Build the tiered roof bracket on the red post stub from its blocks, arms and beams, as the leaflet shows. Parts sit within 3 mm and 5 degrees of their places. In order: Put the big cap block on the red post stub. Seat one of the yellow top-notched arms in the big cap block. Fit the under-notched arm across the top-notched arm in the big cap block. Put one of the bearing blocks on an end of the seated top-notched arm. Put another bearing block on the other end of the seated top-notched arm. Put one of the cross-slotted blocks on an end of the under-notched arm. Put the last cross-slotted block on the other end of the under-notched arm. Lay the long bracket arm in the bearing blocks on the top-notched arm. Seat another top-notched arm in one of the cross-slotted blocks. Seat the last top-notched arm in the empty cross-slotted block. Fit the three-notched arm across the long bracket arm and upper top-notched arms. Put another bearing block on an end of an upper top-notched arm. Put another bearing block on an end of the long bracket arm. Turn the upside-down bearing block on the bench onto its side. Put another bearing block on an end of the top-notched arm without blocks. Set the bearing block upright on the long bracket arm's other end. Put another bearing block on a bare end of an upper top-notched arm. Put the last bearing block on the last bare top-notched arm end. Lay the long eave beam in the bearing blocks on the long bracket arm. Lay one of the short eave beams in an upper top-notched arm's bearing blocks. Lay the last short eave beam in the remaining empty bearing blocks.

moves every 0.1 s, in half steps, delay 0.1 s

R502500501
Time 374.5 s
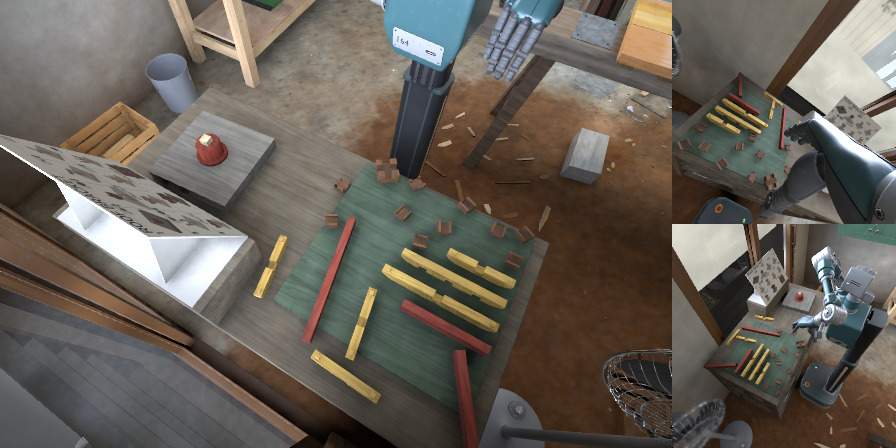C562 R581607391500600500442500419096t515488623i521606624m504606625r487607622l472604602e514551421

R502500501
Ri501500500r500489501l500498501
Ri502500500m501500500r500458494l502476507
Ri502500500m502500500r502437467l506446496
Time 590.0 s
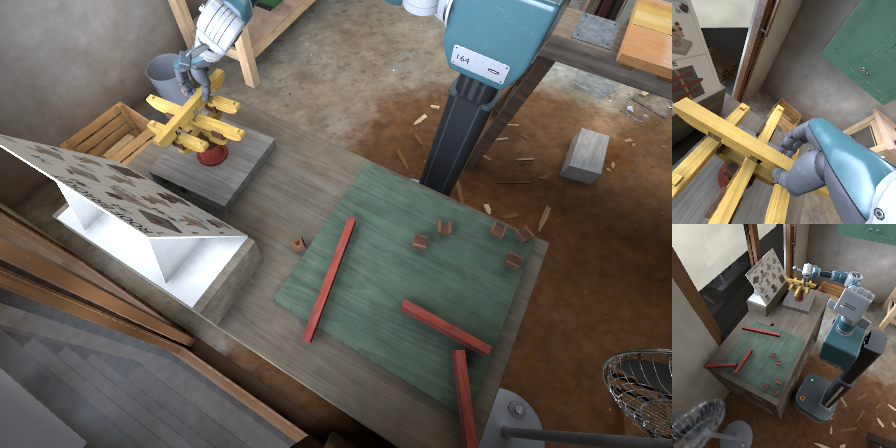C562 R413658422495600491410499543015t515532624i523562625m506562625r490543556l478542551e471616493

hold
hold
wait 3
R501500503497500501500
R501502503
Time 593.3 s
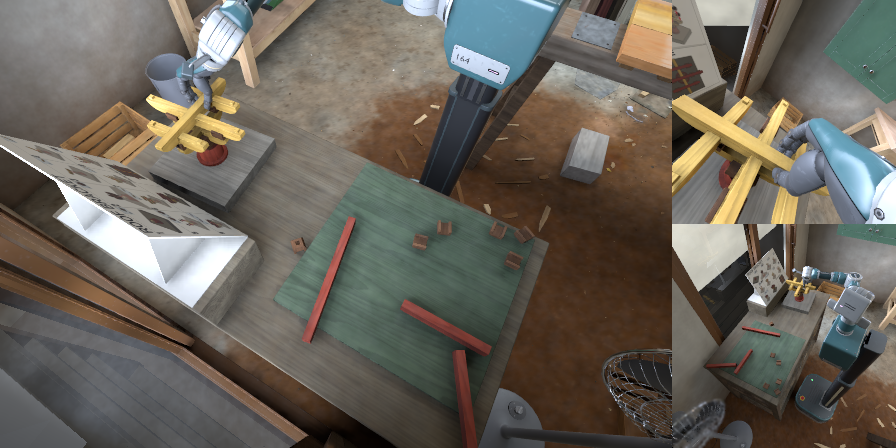C562 R413664422495600492410500543015t515532624i524562625m507562625r490543556l478542551e471617493

R504488501500502500500
R504488501
R504492500500500500500
hold
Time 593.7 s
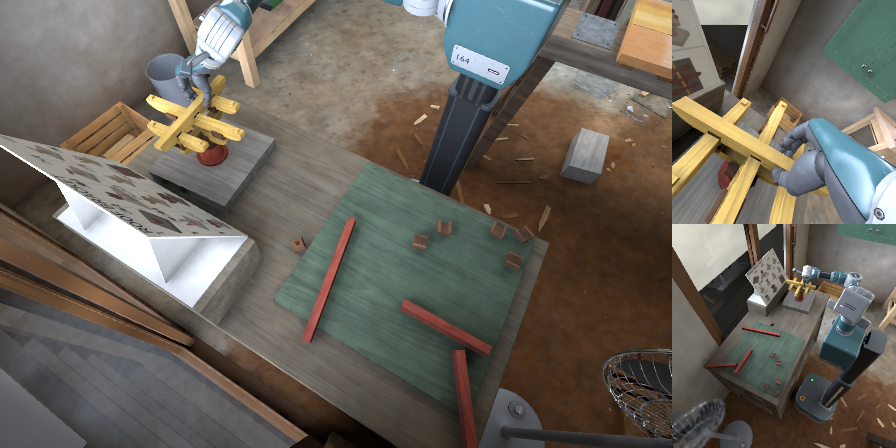C562 R412662422496600492410500544015t515532624i524562625m507562625r490543556l478542551e471617492

R503496499
hold
hold
hold
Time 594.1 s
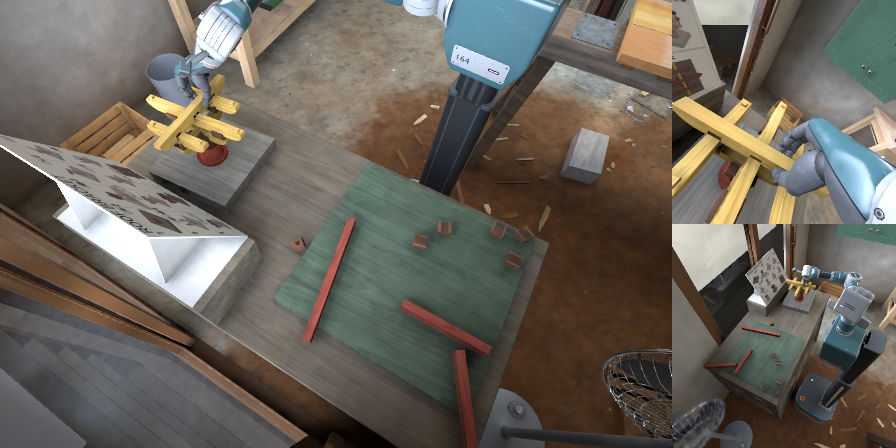C562 R412662422496600492410500544015t515532624i524562625m507562625r490543556l478542551e471617492

hold
R504500500501500503500
R506500500503500503500
R504502500503500503500
R503504499
R503504499
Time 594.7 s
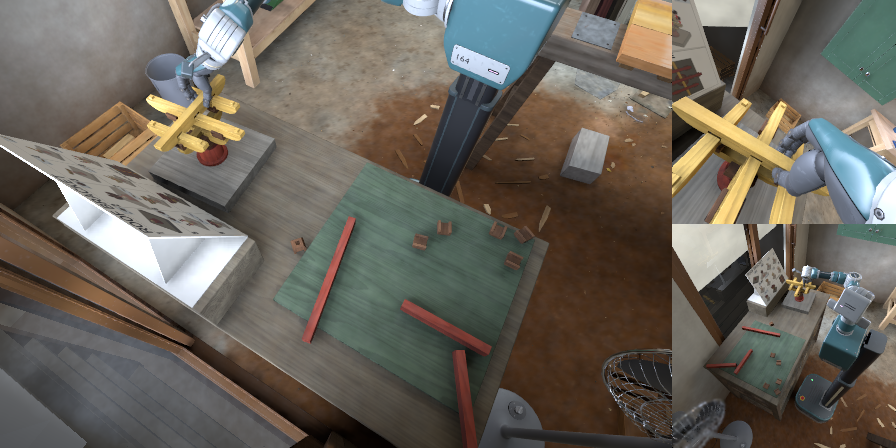C562 R413663422494600494410497544015t515532624i524562625m507562625r490543556l478542551e471617492

R504504501
hold
hold
hold
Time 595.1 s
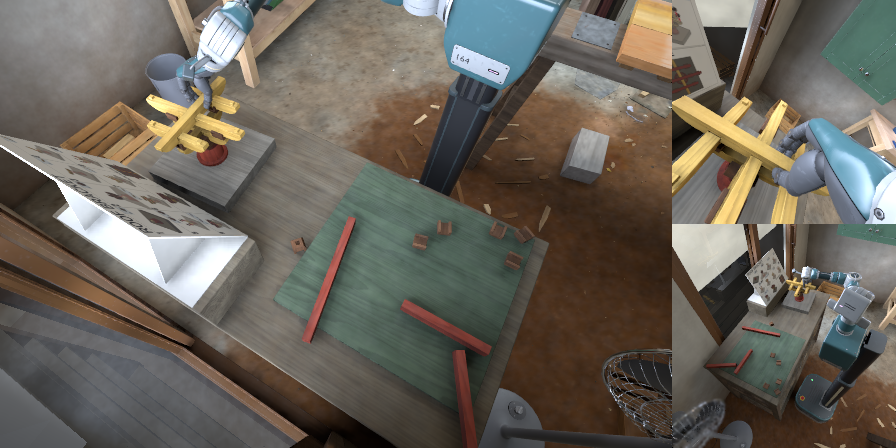C562 R413664422494600494410497544015t515532624i524562625m507562625r490543556l478542551e471617492

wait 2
R504492500
R504488500
R504488500
R504492500
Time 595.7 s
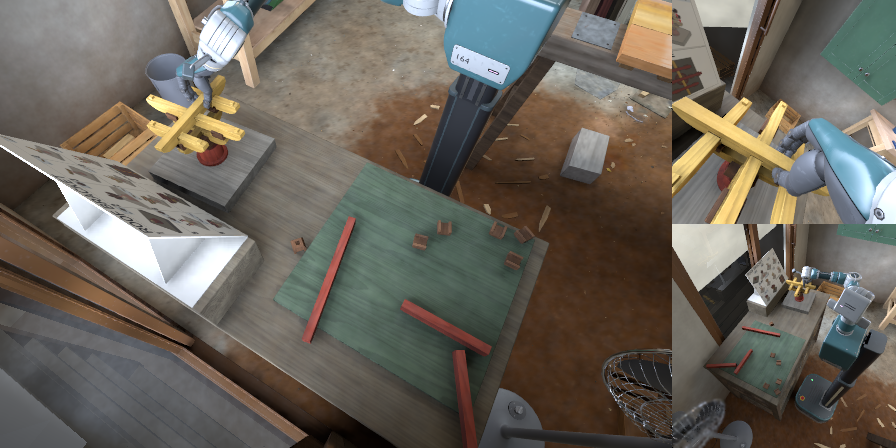C562 R413662422494600494410497544015t515532624i524562625m507562625r490543556l478542551e471617492

R504494500
hold
R502496501
hold
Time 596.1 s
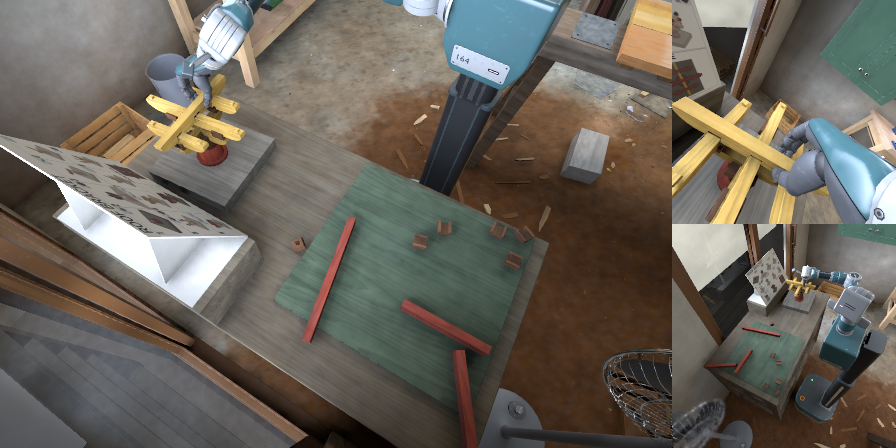C562 R413662422494600494410497544015t515532624i524562625m507562625r490543556l478542551e471617492

hold
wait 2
R504502501
R503506503
R501508503
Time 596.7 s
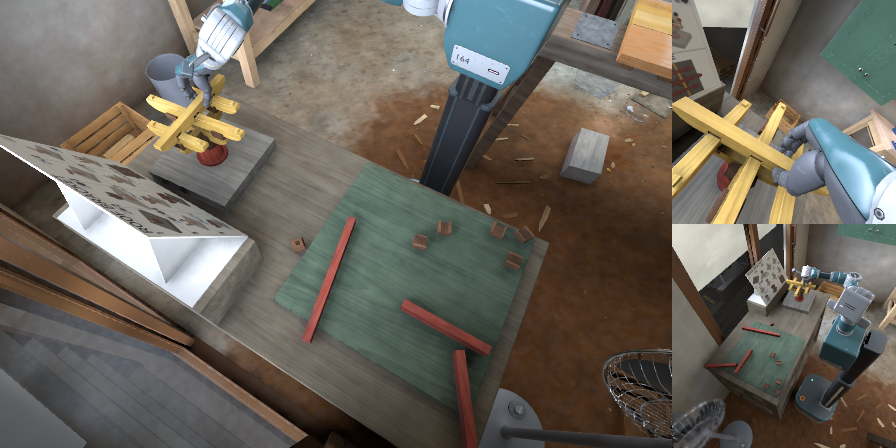C562 R413662422494600494410497544015t515532624i524562625m507562625r490543556l478542551e471617492

R502506501
hold
hold
hold
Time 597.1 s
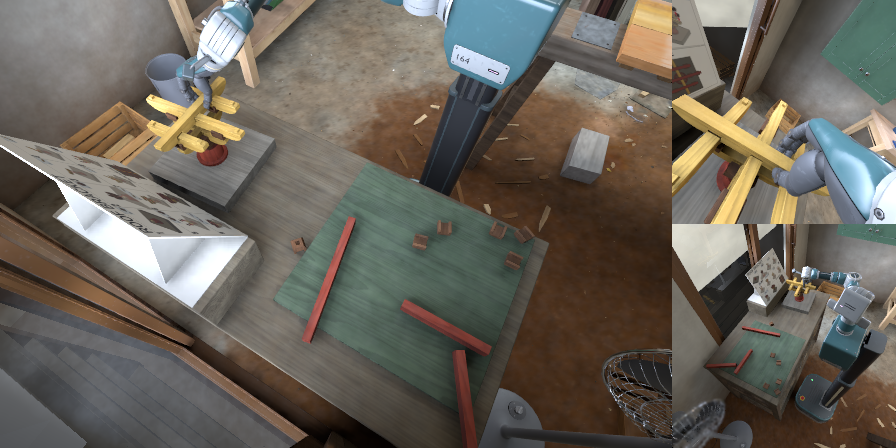C562 R413664422494600494410497544015t515532624i524562625m507562625r490543556l478542551e471617492

hold
hold
R504494501
R504490501
R502488501t502514496m499492497
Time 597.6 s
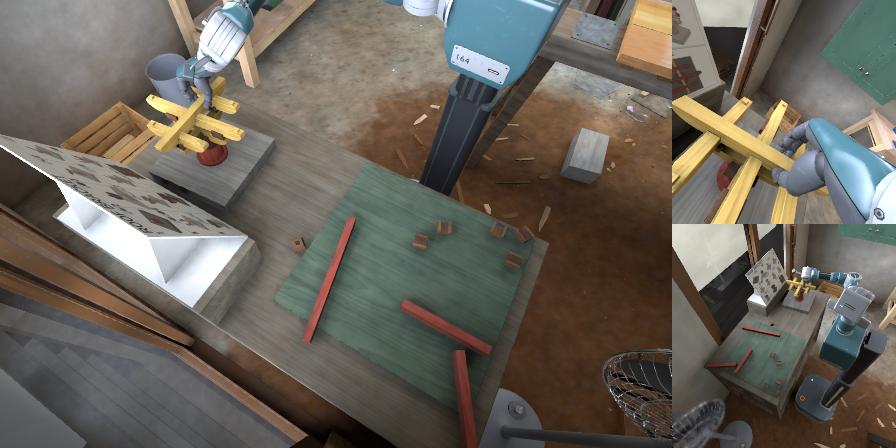C562 R413663422494600494410497544015t515532624i524562625m507562625r490543556l478542551e471617492

R503490499
R503492499
hold
hold
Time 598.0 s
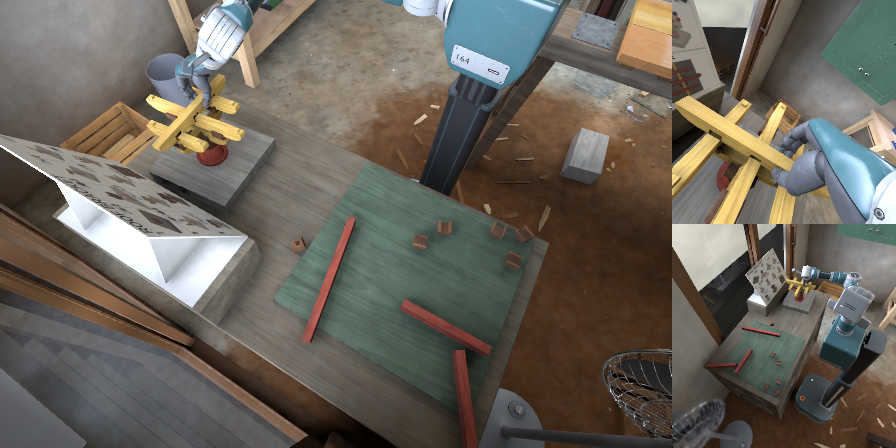C562 R412662422494600494410497544015t516531624i524562625m507561625r490543556l478542551e471617492

hold
hold
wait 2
R504498501496496500500
R506498502494492500500
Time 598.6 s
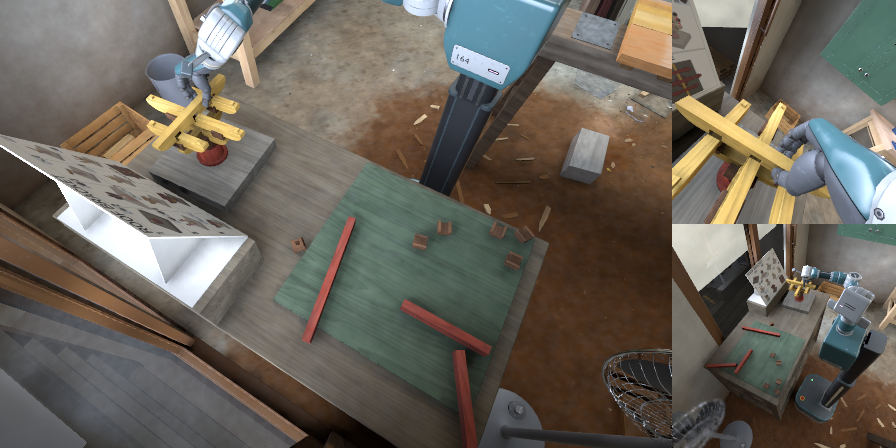C562 R412662422494600492410498543015t516531624i524562625m507561625r490543556l478542551e471617492

R505498504
R503500503
hold
hold
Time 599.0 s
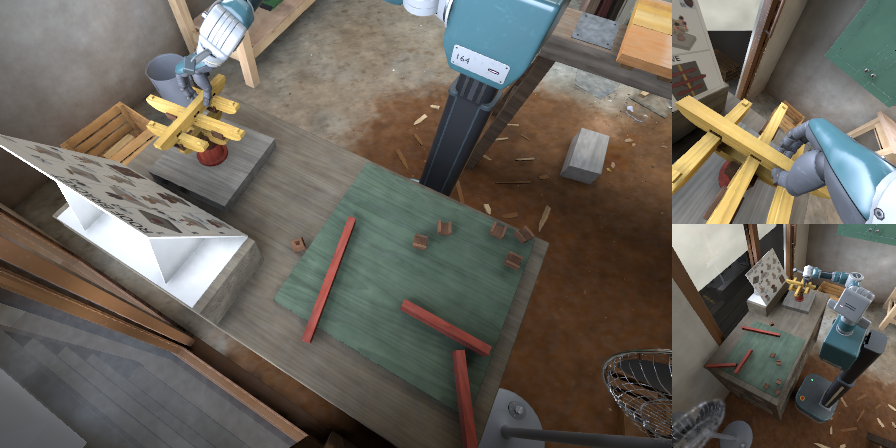C562 R413662422494599491409499541015t516531624i524562625m507561625r490543556l478542551e472617494

hold
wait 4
R504502500
R504508500500498500500
R504508500
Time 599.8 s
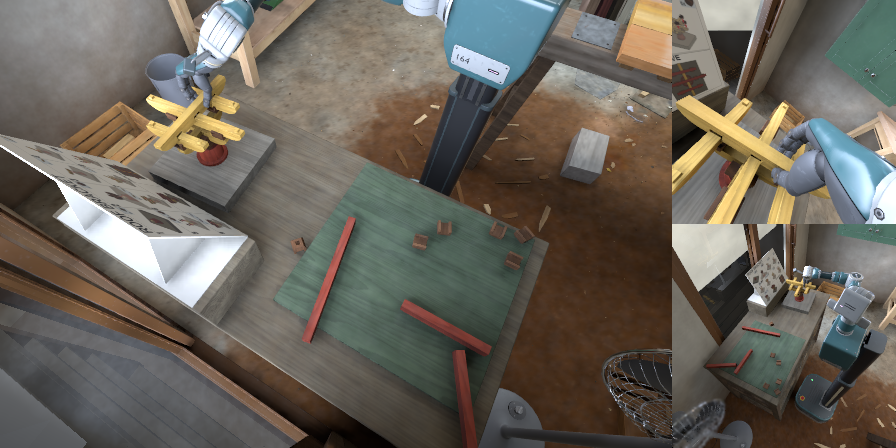C562 R413663422495599491408499540015t516531624i524562625m507561625r490543556l478542551e472617494

R504504501
Rt500515495
R503500499
hold
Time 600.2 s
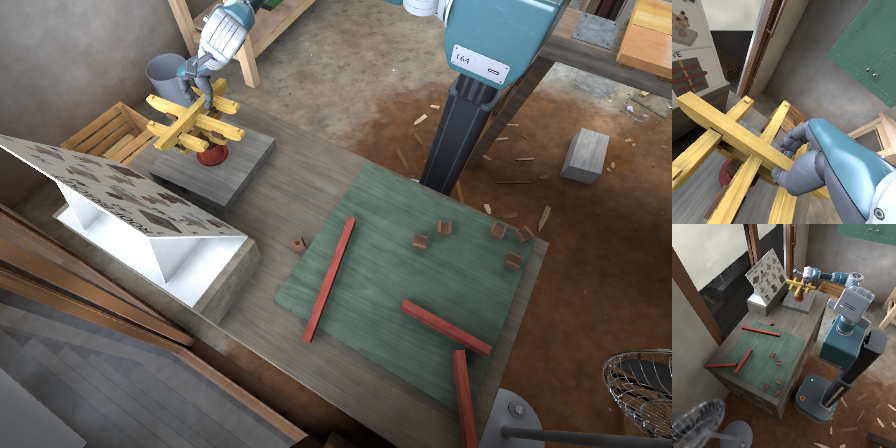C562 R413664422495599491408499540015t516532624i524562625m507561625r490543556l478542551e472617494

hold
hold
hold
R504492501
R504488501
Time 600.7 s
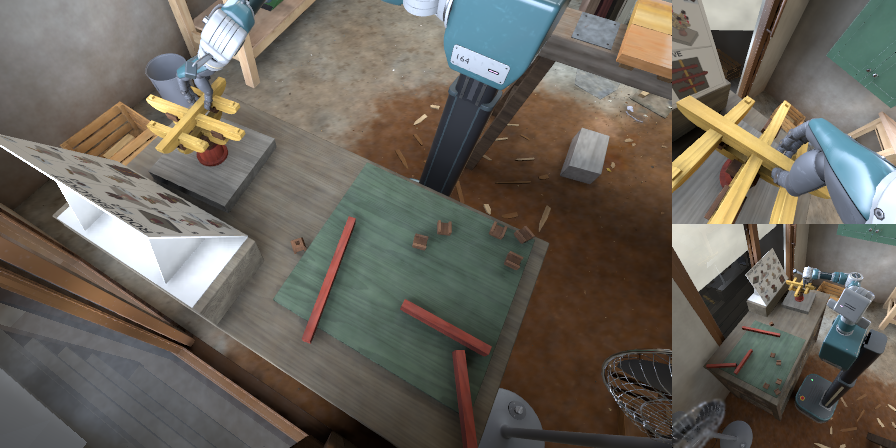C562 R413664422495599491408499540015t516532624i524562625m507561625r490543556l478542551e472617494

R504486500
R504490500
R504494501
R502496501
